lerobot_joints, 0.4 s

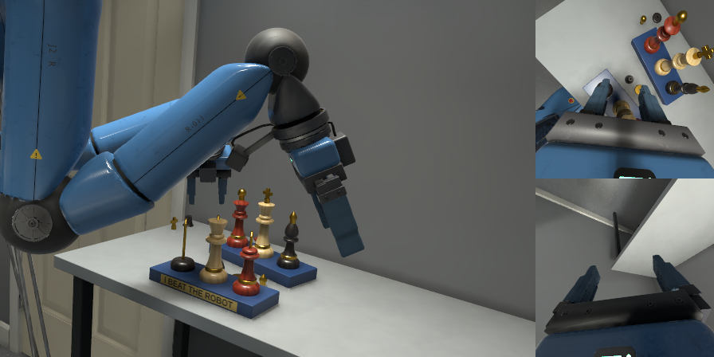R joints 26 -10 144 0 -107 4, 375 -358 281, 41 -20 -89, 49 87 3, 94. L joints -24 4 111 -30 -106 -103, 474 154 191, 28 40 -87, 89 -46 7, 52. Torso joints 784. Base. Camera -95 -835 467, 58 79 -19, 81 -57 10
{"right_j1.pos": 25.7, "right_j2.pos": -10.2, "right_j3.pos": 144.5, "right_j4.pos": -0.1, "right_j5.pos": -106.9, "right_j6.pos": 4.0, "right_grip.pos": 100, "left_j1.pos": -24.4, "left_j2.pos": 3.6, "left_j3.pos": 110.9, "left_j4.pos": -29.9, "left_j5.pos": -106.4, "left_j6.pos": -102.5, "left_grip.pos": 56, "t1.pos": 784.1, "forward.pos": 0.0, "left.pos": 0.0, "turn_left.pos": 0.0}

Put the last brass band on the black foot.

{"right_j1.pos": 25.7, "right_j2.pos": -10.2, "right_j3.pos": 144.4, "right_j4.pos": -0.1, "right_j5.pos": -106.9, "right_j6.pos": 4.0, "right_grip.pos": 100, "left_j1.pos": -24.0, "left_j2.pos": 9.3, "left_j3.pos": 104.7, "left_j4.pos": -30.2, "left_j5.pos": -110.4, "left_j6.pos": -85.9, "left_grip.pos": 56, "t1.pos": 784.1, "forward.pos": 0.1, "left.pos": -0.2, "turn_left.pos": 0.0}
